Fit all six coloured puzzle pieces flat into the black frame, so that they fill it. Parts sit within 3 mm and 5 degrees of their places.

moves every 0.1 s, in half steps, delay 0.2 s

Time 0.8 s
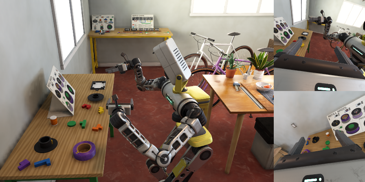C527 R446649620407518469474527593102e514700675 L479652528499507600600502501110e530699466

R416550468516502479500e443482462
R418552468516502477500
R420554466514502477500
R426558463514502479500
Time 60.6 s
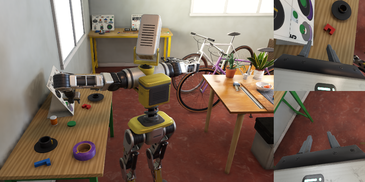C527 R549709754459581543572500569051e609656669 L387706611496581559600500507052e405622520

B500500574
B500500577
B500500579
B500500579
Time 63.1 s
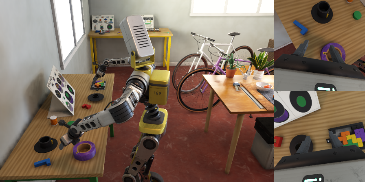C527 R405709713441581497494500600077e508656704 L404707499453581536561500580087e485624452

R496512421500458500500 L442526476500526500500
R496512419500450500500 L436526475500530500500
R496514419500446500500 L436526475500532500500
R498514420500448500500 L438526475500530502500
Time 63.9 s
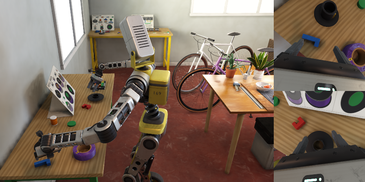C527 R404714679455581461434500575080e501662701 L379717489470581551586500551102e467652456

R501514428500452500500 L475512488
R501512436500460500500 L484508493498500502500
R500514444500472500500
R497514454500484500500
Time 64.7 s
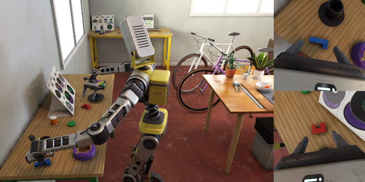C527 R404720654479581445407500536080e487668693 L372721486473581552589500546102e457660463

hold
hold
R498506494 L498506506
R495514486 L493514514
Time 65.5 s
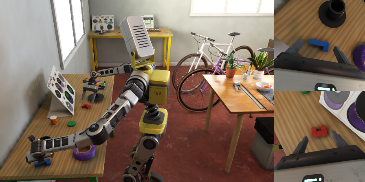C527 R402725650478581445407500536080e485670691 L370725490473581552589500546102e455662465

R497522490 L495522510
R498514494 L498514504
hold
L500502502
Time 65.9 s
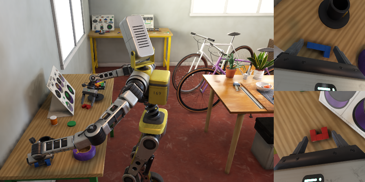C527 R401731646478581445407500537080e483673688 L368730493473581552589500546102e452666469

R500500500500500500460 L500500502500500498460
R500500500500500500460 L500500500500500498460
R500500500500500500460 L500500500500500500460
R500500500500500500490 L500500500500500502490
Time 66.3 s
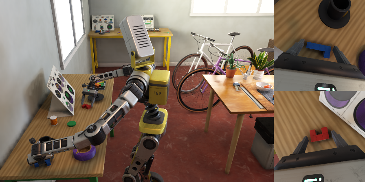C527 R401731646478581445407500537063e483674688 L368731493473581552589499546083e452666469

R500500500500500500490 L500500500500500500490
R500500500500500500490 L500500500500500500490
hold
hold
hold
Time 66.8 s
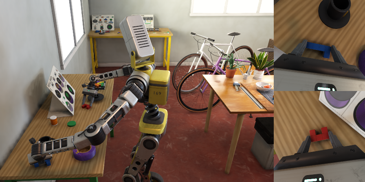C527 R401731646478581445407500537060e483674688 L368731493473581552589500546081e452666469

hold
R500486500
R500468504500502500500
R499446518500508500500
R502432534500518500500
R500442550500534500500
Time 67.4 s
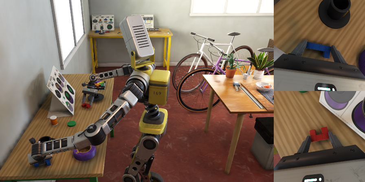C527 R401728646478581445407500538060e484672689 L368731493473581552589500546081e452666469

R500462558498550500500
R498478558498556500500
R498486556500556500500
R498490556500556500500
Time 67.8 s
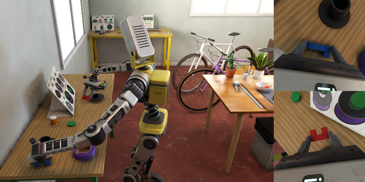C527 R401716657465581453420500560060e491666696 L368731493473581552589500546081e452666469

R500492556500556500500
R502494556500558500500
R502496558500558500500
R502498558500558500500
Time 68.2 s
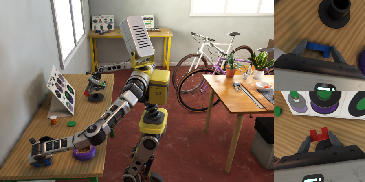C527 R401713669448581472452500588060e499663700 L368731493473581552589500546081e452666469

R502500558500558500500e508492505
R504500558500558500500
R506498561500556500500
R508500559498556500500
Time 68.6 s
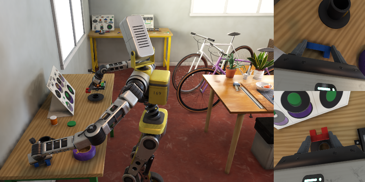C527 R401713682441580497495500600060e503661702 L368731493473581552589500546081e452666469

R508500557498558500500
R508502557500558500500
R508502559500558498500
R508502557500558500500
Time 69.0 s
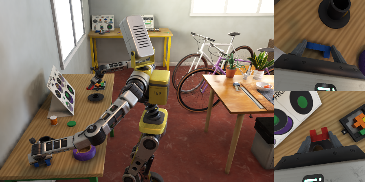C527 R403713695445581522537501593060e502662701 L368731493473581552589500546081e452666469

R510500557502556500500
R512502555500556500500
R512504553500558500500
R512508553500558500500
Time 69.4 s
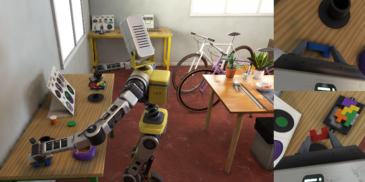C527 R405713708460580543573500568060e497664699 L368731493473581552589500546081e452666469

R512510553500556500500
R512514555500550500500
R512522557500544498500
R509530547500530500500
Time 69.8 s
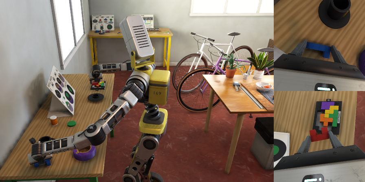C527 R407715720482581556596501530060e489667695 L368731493473581552589500546081e452666469

R506536532502516500500
R505532518502508500500
R502522506
R500510500
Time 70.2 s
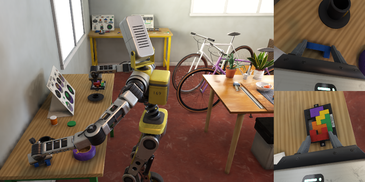C527 R409721730497581559600500505060e482668690 L368731493473581552589500546081e452666469

hold
R500500500
hold
hold
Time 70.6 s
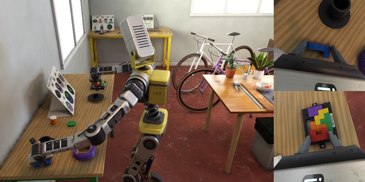C527 R410724731497581559600500504060e482669689 L368731493473581552589500546081e452666469

R500502500
R500504498
R502506498
R500508500
R500510502
R498512502
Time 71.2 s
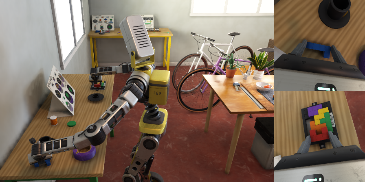C527 R410725731497581559600500504060e482669689 L368731493473581552589500546081e452666469

R500512502
R500510500
R500510500e496496500
R500510500e494492502
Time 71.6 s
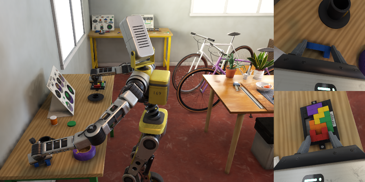C527 R410727732497581559600500504060e481670688 L368731493473581552589500546081e452666469

R500510500e496494502
R500510500e496498500
hold
hold
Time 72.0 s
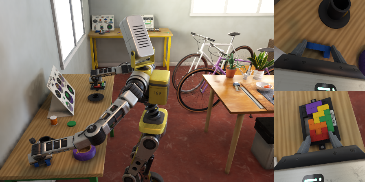C527 R410730731497580559600500504060e481669688 L368731493473581552589500546081e452666469

R500504500500500500514
R500504500500500500508
hold
hold
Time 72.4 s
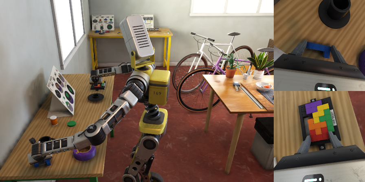C527 R410730732497580559600500504060e480669688 L368731493473581552589500546081e452666469

R500500500 L500498500
R500492496 L500490500
R501480492 L502476500
R503460488 L508456505
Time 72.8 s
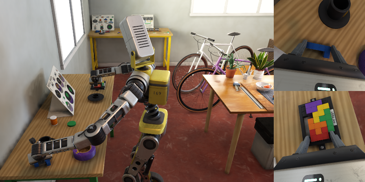C527 R410730731498580559600500504068e480669688 L368731493473581552589500546081e452666469

R507444484 L517438511
R513438487 L538436525
R517442491500500500504 L560442536
R516450495 L571452545
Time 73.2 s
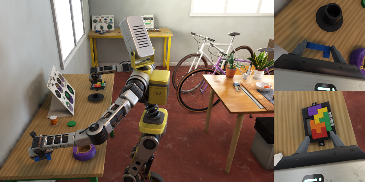C527 R411720728497580560600500504068e483667691 L371720495472581552589500546081e455661465

R512462499 L575462547
R508476501 L579472550
R506486500 L577476550
R502492498 L569478545
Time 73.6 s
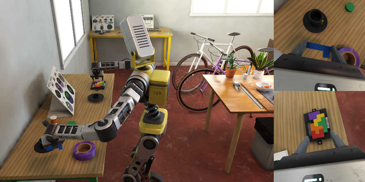C527 R414710728497580559600501504072e487663695 L387710505472581552589501546081e467650456

L561482540
L550486532
L538488525
L525492516
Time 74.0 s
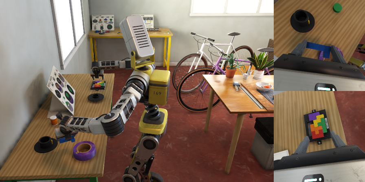C527 R414709727497580559600500504072e488662696 L401706514473581552589500546081e476640452

L515496509
hold
hold
hold
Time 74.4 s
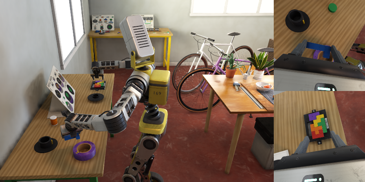C527 R414709727497580559600500504072e488662696 L406704518473581552589500546081e478636452

B500500497
B500500489
B500500479
R502500502 L500500502 B500500467
R504500502 B500500457
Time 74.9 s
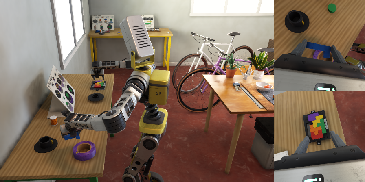C527 R416709729498580560600500503072e489662696 L406704519474581553589500545081e477636452

R504502502 L500498502 B500500448
R502502502 L500498502 B500500440
B500500433
L500500502 B500500428
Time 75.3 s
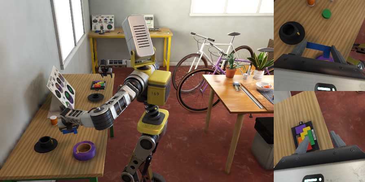C527 R433709739504580559600500493072e506662699 L400704532479581555594500535081e461636459

R502500500 B500500425
B500500424
B500500424
B500500426
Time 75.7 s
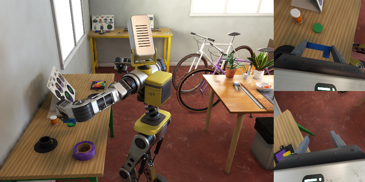C527 R475709755518580557595500469072e533662700 L393704562493581559599500512081e437636474

B500500429
B500500434
B500500441
B500500450
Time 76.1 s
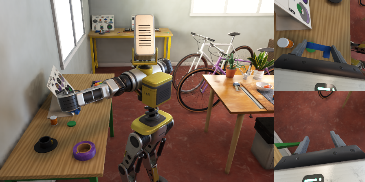C527 R518709761531580551585500448072e561662693 L394704591507581558599500489081e416636496

R498500500 B500500459
L500500498 B500500468
R498498500 B500500479
R498498500 L498500498 B500500491
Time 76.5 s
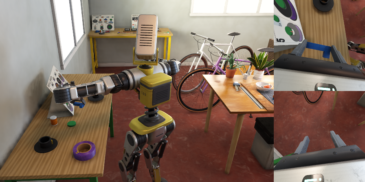C527 R547709759538580545576500435072e580662685 L398704611516581557596500473081e405636514

R496500500 L498500498 B503500493
B510500483
R502502502 B518499467
R504502504498500500500 B526499453
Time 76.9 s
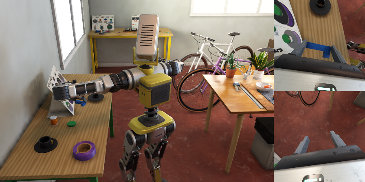C527 R555709757540580544573501432072e584662683 L399704616518581556595500469081e402636519

L502500504 B531499442
R500500500 B535498435
B537497431
R502502500 B538497430
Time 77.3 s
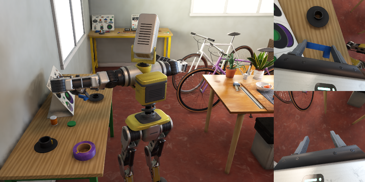C527 R574709760546581537563500422072e593662683 L401704642526581553590500456081e391636545

R502502500 B536498433
B533498440
B527499449
R500500500 B521499460
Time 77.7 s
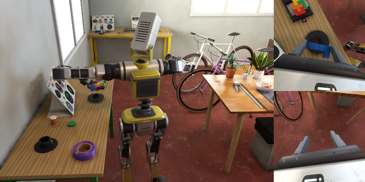C527 R602709760552581528547500412072e607662680 L409704676535581547580500440081e380636588

R498498500 B513500474
B506500489
R496498500 L496500496
hold
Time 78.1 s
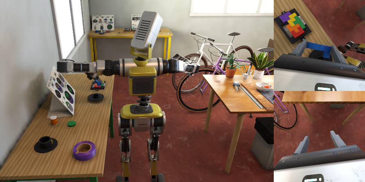C527 R623709756556581520534500406072e615662676 L420704703542581541570500429081e378636614

hold
hold
L495502512500496500500
L490504525500490500500
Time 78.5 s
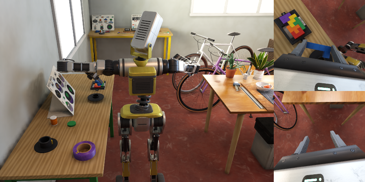C527 R623709756556581520533500406072e614662677 L420704702542581541570500429081e378636614

L485506537500476500500
L481508543500460500500
L481506541500450500500
L481506539502446500500
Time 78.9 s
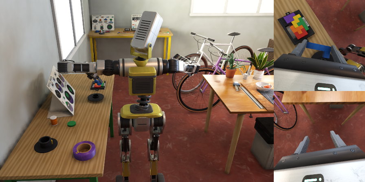C527 R623709756556581520533500406072e614662677 L418705708538581545576500435081e378639617

L481506535502444500500
L480506533500442500500
L480504533500442500500
L479504535500442500500
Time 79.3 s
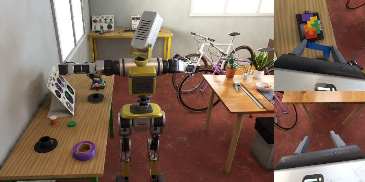C527 R623709756556581520533500406072e614662677 L414707716518581557595500470081e378644620

L480504533500442500500
L480506531500444500500
L480506529500444500500
L480506529500442500500
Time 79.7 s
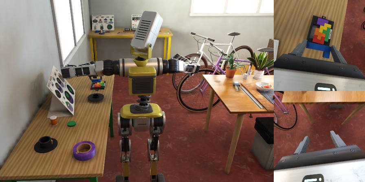C527 R623709756556581520533500406072e614662677 L409708723492581558599500514081e379654628

L480508527500444500500
L482508527500444502500
L482510525500444502500e540534563
L484510523500444500500e542526563
